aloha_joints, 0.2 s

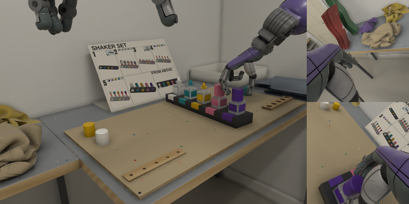R joints 131 75 -124 139 -137 59 -108, 414 -225 115, -2 -1 -100, 99 12 -2, 45, tips 15 17 124, 24 76 125, 6 76 125, -10 40 66. L joints 103 77 -45 127 73 -103 60, 430 329 331, 0 0 -100, -94 -34 0, 96, tips 15 12 123, 21 -106 124, 4 -106 125, -13 -107 122. Torso joints 436. Base. Camera 260 528 318, 51 -81 -30, -85 -52 -5
[1.806, 1.342, -0.782, 2.209, 1.272, -1.796, 1.043, 1.00, 0.015, 0.012, 0.123, 0.021, -0.106, 0.124, 0.004, -0.106, 0.125, -0.013, -0.107, 0.122, 2.288, 1.301, -2.161, 2.419, -2.393, 1.034, -1.883, 0.47, 0.015, 0.017, 0.124, 0.024, 0.076, 0.125, 0.006, 0.076, 0.125, -0.010, 0.040, 0.066, 0.436, 0.000, 0.000, 0.000]

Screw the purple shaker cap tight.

[1.806, 1.341, -0.783, 2.209, 1.271, -1.798, 1.043, 1.00, 0.015, 0.012, 0.123, 0.021, -0.106, 0.124, 0.004, -0.106, 0.125, -0.013, -0.107, 0.122, 2.328, 1.381, -2.184, 2.326, -2.136, 0.776, -2.440, 0.23, 0.015, 0.029, 0.124, 0.024, 0.064, 0.125, 0.006, 0.064, 0.125, -0.010, 0.040, 0.065, 0.436, 0.000, 0.000, 0.000]
